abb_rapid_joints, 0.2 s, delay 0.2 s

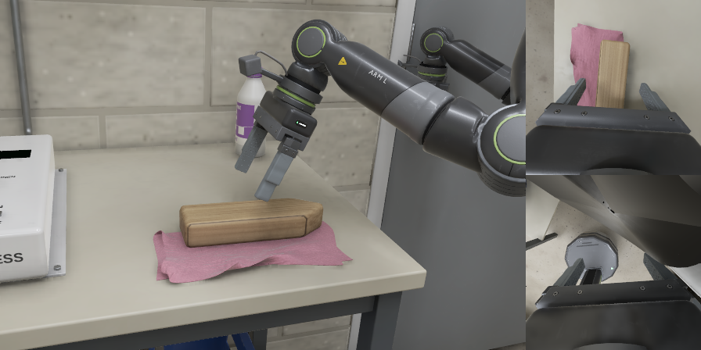R joints -8 -3 122 -3 -114 -3, 325 -234 855, 0 0 -100, 0 -100 0, 110. L joints 2 34 111 15 -95 52, 453 441 914, 31 29 -91, 69 -72 0, 100. Torso joints 811. Camera 129 1100 1207, 40 -84 -37, -89 -44 6
T_ROB_R: MoveAbsJ [-7.9,-2.5,122.2,-2.7,-114.4,-3.4], vmax, fine, tool0;
T_ROB_R: g_MoveTo 110.0;
T_ROB_L: MoveAbsJ [2.1,33.9,111.4,15.4,-94.7,52.5], vmax, fine, tool0;
T_ROB_L: g_MoveTo 99.9;
Set_torso [810.7];

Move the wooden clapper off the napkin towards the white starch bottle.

T_ROB_L: MoveAbsJ [1.0,32.4,108.6,14.1,-90.7,50.3], vmax, fine, tool0;
